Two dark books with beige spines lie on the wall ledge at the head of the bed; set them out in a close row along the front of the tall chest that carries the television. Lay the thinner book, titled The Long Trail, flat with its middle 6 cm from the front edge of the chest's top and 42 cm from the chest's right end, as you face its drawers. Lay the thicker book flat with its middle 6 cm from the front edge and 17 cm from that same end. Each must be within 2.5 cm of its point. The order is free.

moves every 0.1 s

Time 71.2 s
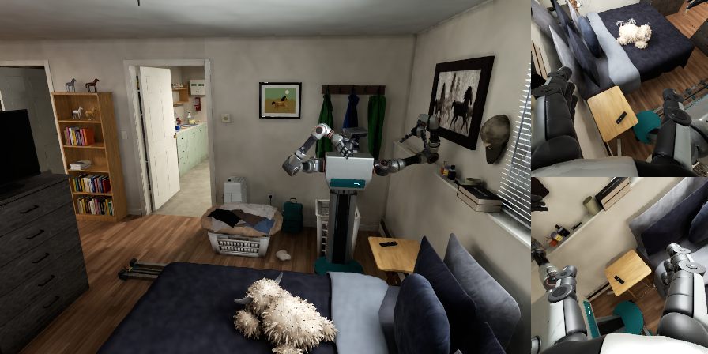C518 R634609746579550465445533423126t500425645i523574647m500574647r477574647e539647772 L745603773448558437423501564126t500576645i523426647m500426647r477426647e811640835

hold
R500498500 L500498500
R500494500e500494500 L500494500e500494500
R500488500e500487500 L500488500e500488499
R500482500e500482500 L500482500e500482500
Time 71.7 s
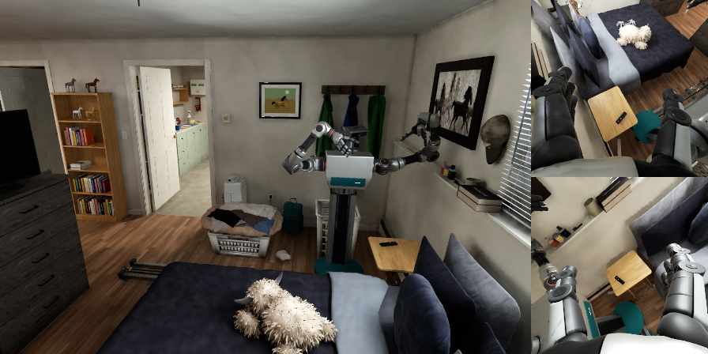C518 R634605746579550465445533423126t500425645i523574647m500574647r477574647e539644772 L745599773448558437423501564126t500576645i523426647m500426647r477426647e811637836

R500477500e501478500 L500477500e499476503
R500475501e501476500 L500475500e499475503
R500476501e501477500 L500476501e499476501
R500479500e501479500 L500478501e500479500
R500481499e500481500 L500481500e501481499
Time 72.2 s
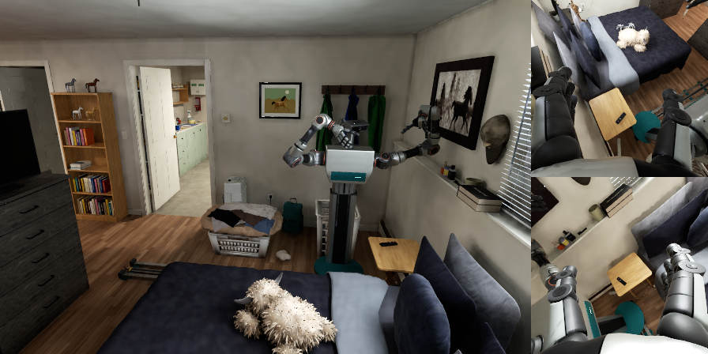C518 R634593746579550465445534423126t500425645i523574647m500574647r477574647e540632772 L745586773448558437423501564126t500576645i523426647m500426647r477426647e810624837

R500480500e500479500 L500480499e500480499
R500480500e500480500 L500480499e500480500
R500480500e500480500 L500480500e500480500
R500480500e499480500 L500480500e500481500
R500481500e499480500 L500481500e500481500
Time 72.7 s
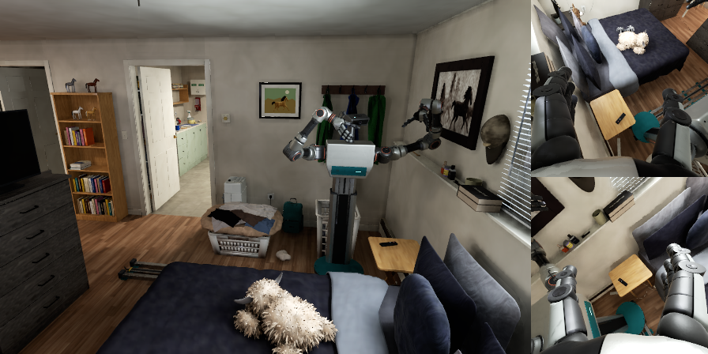C518 R635582746579550465445533423126t500425645i523574647m500574647r477574647e540620772 L745575773448558437423501564126t500576645i523426647m500426647r477426647e810613837

R500480500e500480500 L500480500e500480500
R500480500e500480500 L500480500e500480499
R500481500e500481500 L500481500e500481499
R500482500e500482500 L500482500e500482500
R500484500e499483500 L500484500e501484499
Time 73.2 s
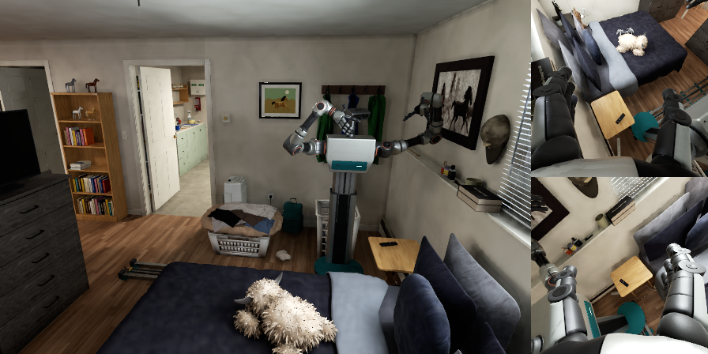C518 R635571746579550465445533423126t500425645i523574647m500574647r477574647e540610772 L745564773448558437423501564126t500576645i523426647m500426647r477426647e810602837

R500488500e498486500 L500488500e503489495
R500494500 L500494500
hold
hold
hold
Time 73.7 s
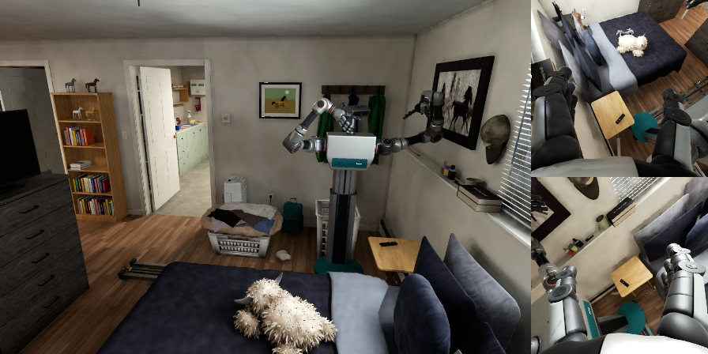C518 R635569746579550465445534423126t500425645i523574647m500574647r477574647e539606772 L745562772448558437423501564126t500576645i523426647m500426647r477426647e811599835

hold
hold
R498500499500501500500
R492503494502503500500
R483507488504507499500
R473510482505512499500
